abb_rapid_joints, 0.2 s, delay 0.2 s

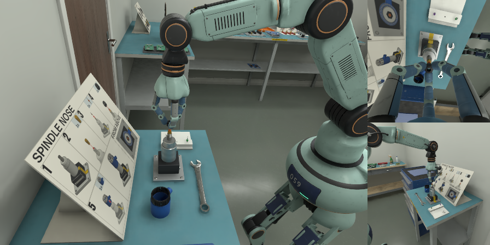R joints 16 27 71 2 73 -160, 542 -149 192, 1 0 -100, -80 59 -1, 13, tips 0 -14 146, 13 7 147, -12 7 146. Torso joints 254. Camera 735 379 553, -34 -77 -54, -93 37 7
MoveAbsJ [15.6,26.6,70.9,2.5,73.3,-159.6], vmax, fine, tool0;
g_MoveTo 13.3;
Set_thumb [0.0,-14.4,146.2];
Set_index [13.4,7.5,146.5];
Set_middle [-12.2,7.1,146.3];
Set_torso [254.5];

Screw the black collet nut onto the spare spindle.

MoveAbsJ [15.5,27.2,73.1,2.4,70.5,-159.6], vmax, fine, tool0;
g_MoveTo 0.0;
Set_thumb [0.0,-10.7,144.6];
Set_index [8.2,4.9,144.1];
Set_middle [-6.8,4.0,143.9];
